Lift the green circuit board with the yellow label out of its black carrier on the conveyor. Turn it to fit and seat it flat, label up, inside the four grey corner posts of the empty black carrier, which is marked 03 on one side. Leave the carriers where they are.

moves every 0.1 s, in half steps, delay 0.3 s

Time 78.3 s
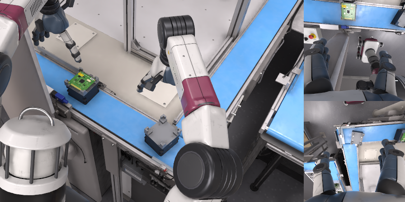C553 R520680392500600501416500554126t500425645i523574647m500574647r477574647e533635314 L437678433500600499583500445126t500576645i523426647m500426647r477426647e423620355

hold
R506500497 L501514506
R517500490 L506536515
R530498481 L511560525500498500500
R541498472 L514576534
R552500463 L514586538502498502500
R559502458 L510586537502496502500
R561502454 L508584537
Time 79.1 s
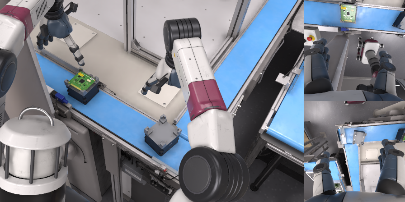C553 R527680387500600502416499554126t500425645i523574647m500574647r477574647e537635309 L439692439500600499584500446126t500576645i523426647m500426647r477426647e425622360

R563502455 L506584539502498500500
R563502459 L504584541502498500500
R563500461 L505584543502496500500
R558498464 L503584545
R554498466 L501582546502498500500
